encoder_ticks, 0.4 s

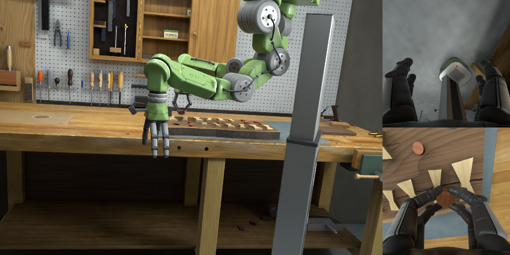R joints 10 -1 67 29 39 -117 9, 549 -285 970, 0 -2 -100, 94 35 0, 9, tips 20 -13 145, 18 12 146, -18 12 146, -18 -16 146. L joints 51 -29 72 63 50 -135 131, 310 480 983, -1 0 -100, 65 -76 0, 126, tips 18 74 147, 18 -74 147, -18 -74 147, -18 74 147. Torso joints 843. Base. Camera -214 1524 1315, 35 -91 -22, -92 -38 8
2165,2041,2814,2379,2487,711,2150,9,20,-13,145,18,12,146,-18,12,146,-18,-16,146,2626,1721,2866,2768,2622,507,3535,126,18,74,147,18,-74,147,-18,-74,147,-18,74,147,843,0,0,2048

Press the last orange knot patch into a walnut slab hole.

2028,1931,2903,2399,2494,703,2281,0,19,-7,143,18,1,142,-18,1,142,-18,-3,142,2626,1722,2865,2767,2623,507,3535,126,18,74,147,18,-74,147,-18,-74,147,-18,74,147,843,0,0,2048
